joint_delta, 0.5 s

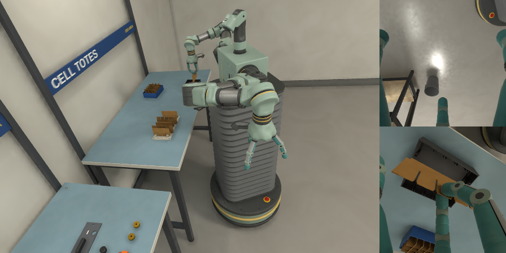R joints 73 121 -84 117 -114 93 86, 160 -594 137, 0 1 -100, 47 88 1, 51, tips 0 -87 145, 8 2 145, -5 2 145. L joints 106 19 68 111 27 124 93, 195 576 303, 0 0 -100, 0 -100 0, 142, tips 0 82 147, 71 -41 147, -71 -41 147. Torso joints 406. Base. Camera 515 1156 934, -11 -80 -59, -96 24 -14

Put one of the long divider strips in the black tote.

R506493474503492477519497t500500500i490497494m512500494 L500500500501500500500500 B500500500
